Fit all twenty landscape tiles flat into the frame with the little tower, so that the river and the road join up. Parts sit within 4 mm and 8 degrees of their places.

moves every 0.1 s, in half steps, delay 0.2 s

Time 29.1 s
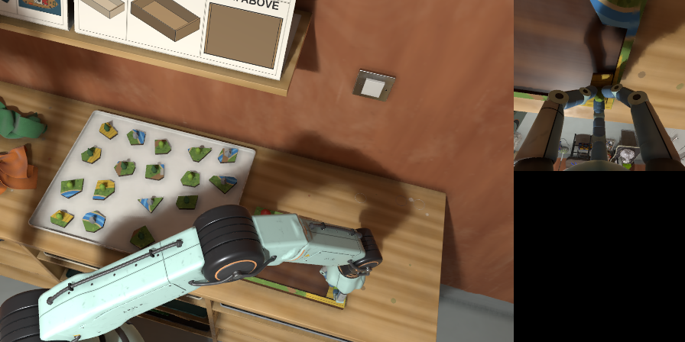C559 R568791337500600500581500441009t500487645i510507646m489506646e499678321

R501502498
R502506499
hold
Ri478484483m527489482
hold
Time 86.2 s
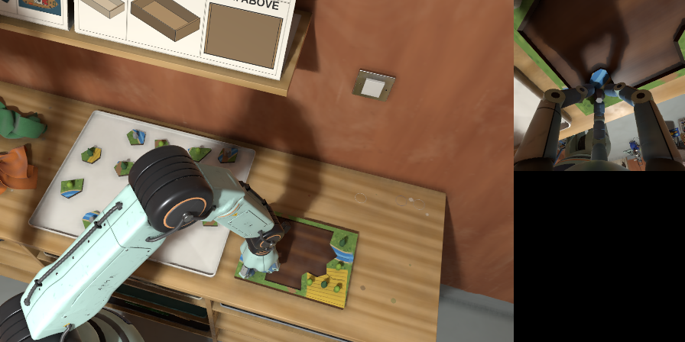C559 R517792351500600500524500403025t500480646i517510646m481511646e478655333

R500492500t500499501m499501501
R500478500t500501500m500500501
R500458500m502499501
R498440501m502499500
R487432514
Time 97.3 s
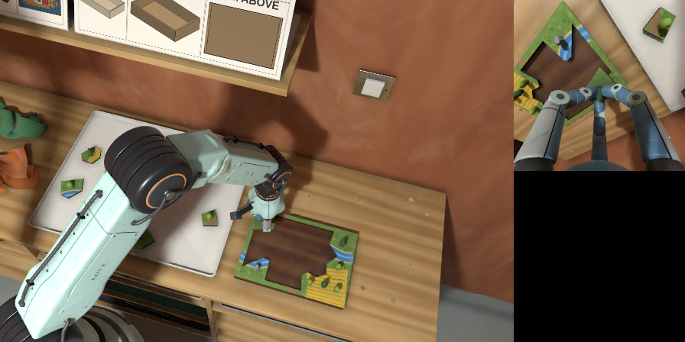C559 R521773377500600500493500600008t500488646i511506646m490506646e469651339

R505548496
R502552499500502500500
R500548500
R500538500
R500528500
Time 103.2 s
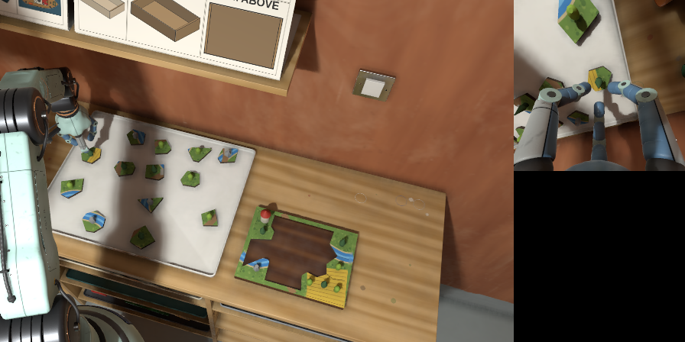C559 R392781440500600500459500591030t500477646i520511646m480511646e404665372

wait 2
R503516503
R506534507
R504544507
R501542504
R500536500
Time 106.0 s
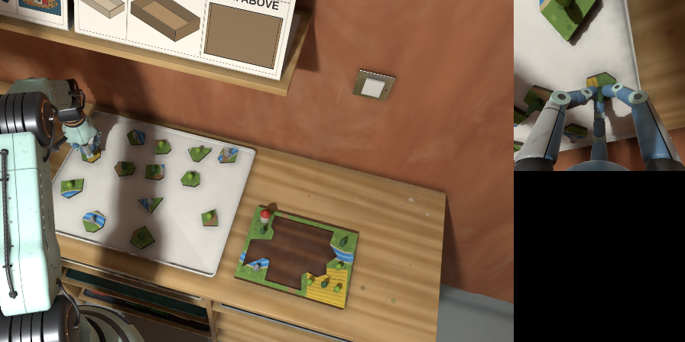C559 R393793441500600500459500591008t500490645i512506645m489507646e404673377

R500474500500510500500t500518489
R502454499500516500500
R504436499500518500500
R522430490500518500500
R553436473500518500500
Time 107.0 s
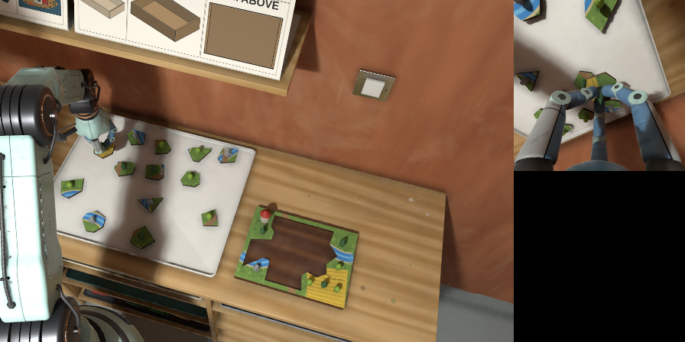C559 R413773430500600500486500599008t500490645i512506645m489507646e416653365

R596500449499518498500
R598500448500518500500i476488483
R594500451498518501500
R594500451498518499500
R594502451499518498500
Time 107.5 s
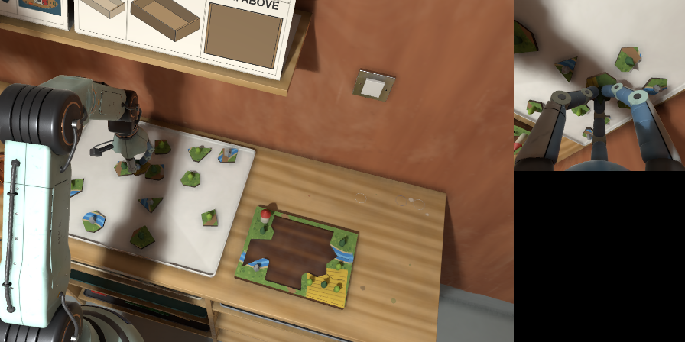C559 R439773416499600500504500600008t500490645i512506645m489507646e429647358

R594500451499518498500
R596500451499518498500
R594500451500518500500
R594500451500518500500
R596500451498518499500
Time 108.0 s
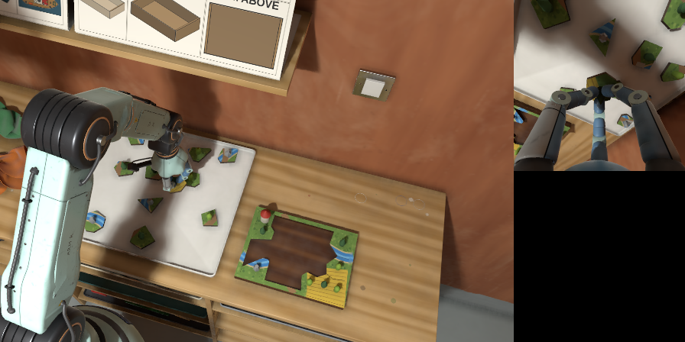C559 R465774402499600501521499598008t500490645i512506645m489507646e442644351

R596500449498518499500i475489483
R594500451499518498500
R596500451499518498500
R594500451499518498500
R596500451499518498500
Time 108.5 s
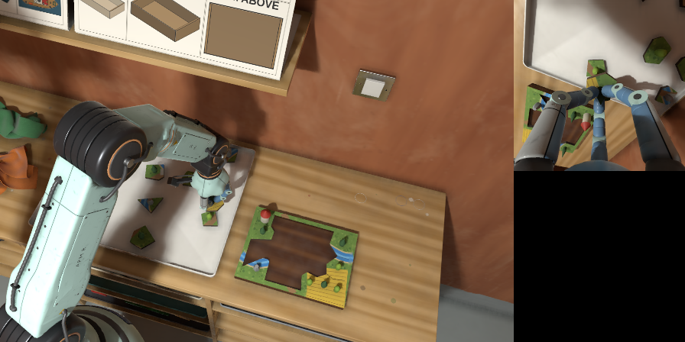C559 R491773388500600500537500593008t500490645i511506645m488506646e455645345

R596500451500518500500
R596500449500520500500
R596500449499520498500
R594500451499518498500
R594500451499518498500
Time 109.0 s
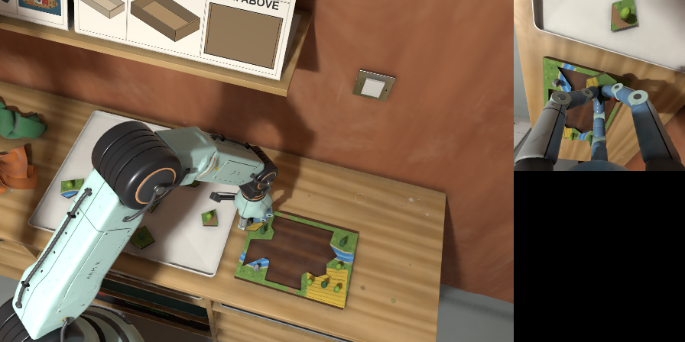C559 R517773374499600501553500585008t500490645i511506645m488506646e468649338

R596500451499518498500
R596502451498518499500
R596506451499518498500
R587510455500518500500
R570516462500518500500
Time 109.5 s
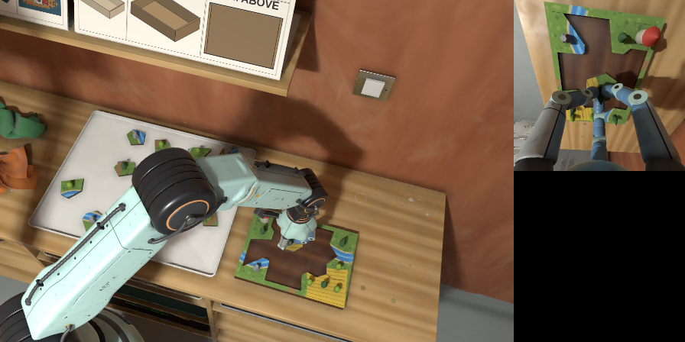C559 R544774360500600500567500574008t500490645i511506645m488506646e482658331

R553518473499516498500
R535514482499514498500
R520508490499512498500
R509504495
hold
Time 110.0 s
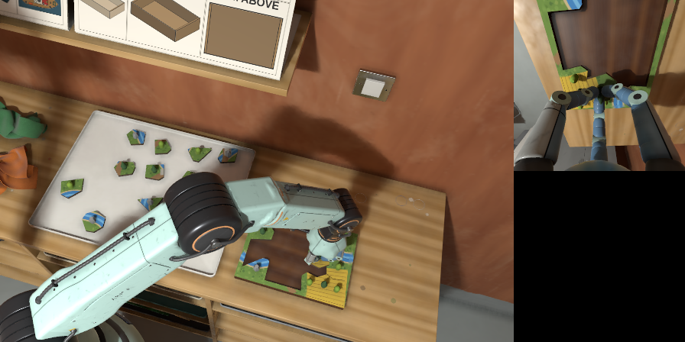C559 R556778353499600500577500564008t500490645i511506645m488506646e490666328

Rt500517490i475490483m525486482
hold
hold
hold
hold
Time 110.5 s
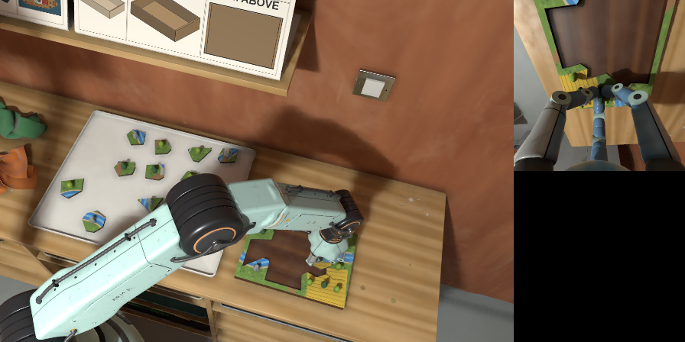C559 R557778353500600500577500564008t500491645i511506645m488506646e490666328

R496510501
R494522502
R494532500
R496534499m526487481
R498532501
R498526501
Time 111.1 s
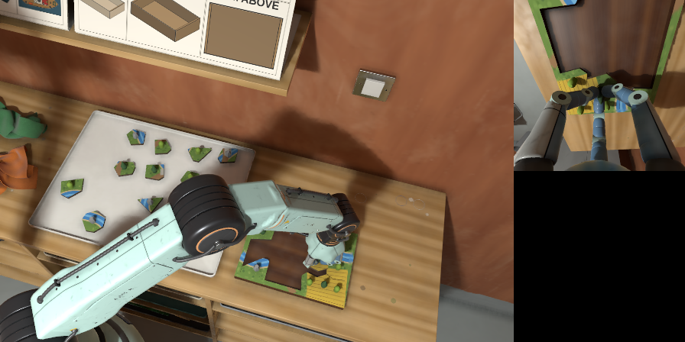C559 R556784353500600500577500564008t500491645i511507645m488506646e491668329

R500522500
R500518500
R501510498
R503506495
R504502493
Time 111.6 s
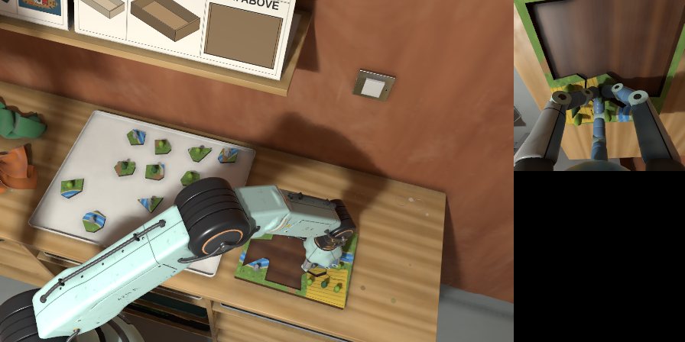C559 R555789353500600500577500564007t500491645i511507645m488507646e493672330

R502500493
R501502498
R502506499
hold
R500502500
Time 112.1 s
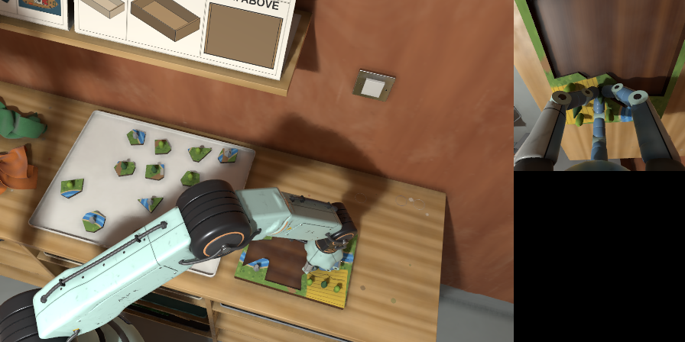C559 R556790352500600500577500564007t500491645i511507645m488506646e493672329

hold
hold
Rt500516491i474490483
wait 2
Rt500508496i486495493m514493492
Rt500500499i499500500m501500500
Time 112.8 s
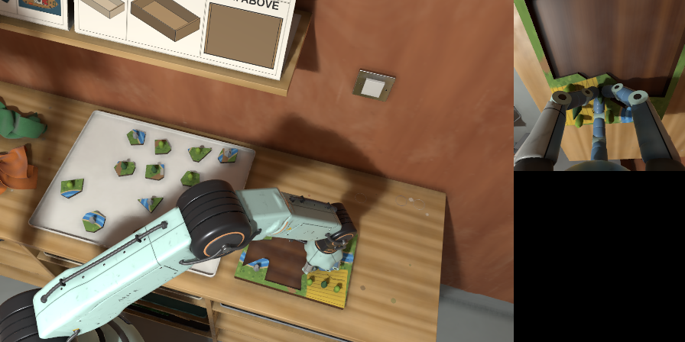C559 R556790352500600500577500564008t500491645i511507645m488506646e493672329

Rt500498500i502501500m498501500
Rt500496500i503502500m497502500
Rt500490500i507505500m493504500
Rt500489500i508506500m492505500
Rt500493501i505503501m495503501
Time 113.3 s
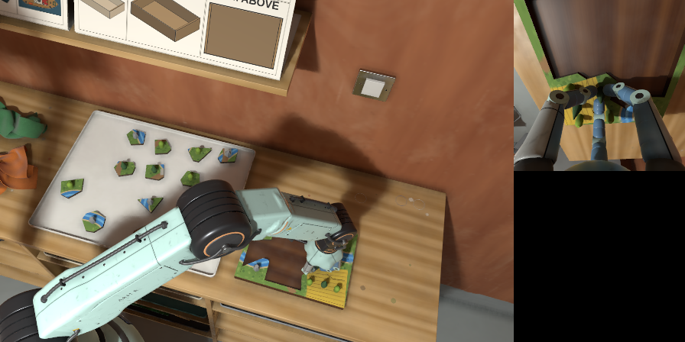C559 R556790352500600500577500564018t500485646i515509646m485508646e493672329

Rt500497501
R500492500
R500476500
R498456501500502500500
R492440502500508500500
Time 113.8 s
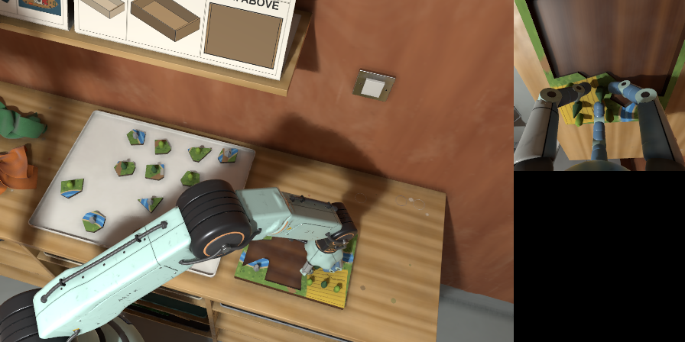C559 R556788352500600500577500564031t500477647i520512647m479512647e493671329

R472438512500512500500
R437446526500512500500
R409464538500512500500
R394482546500514500500
R389496547499514502500
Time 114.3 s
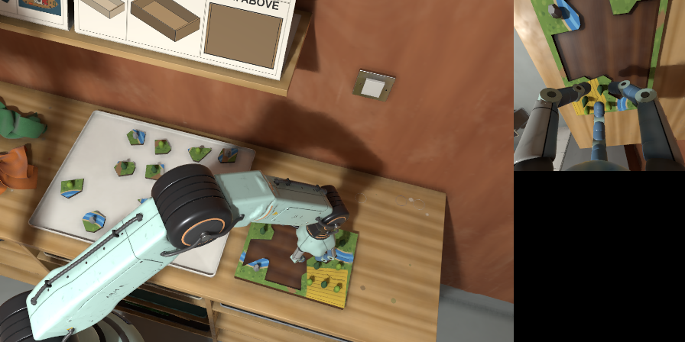C559 R544774357501600500583499556030t500477647i520512647m479512647e482657330

R386500546499514502500
R388500545501512502500
R389500547501512502500
R389500547501512502500
R387500548501514502500
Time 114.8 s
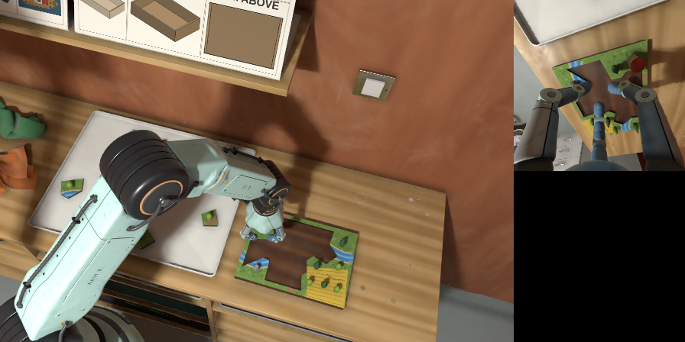C559 R514774370501600500589499545030t500477647i520512647m479512647e466646337

R386500546501514502500
R386500546501512502500
R390500545501512502500
R390500547501512502500
R387500548501512502500
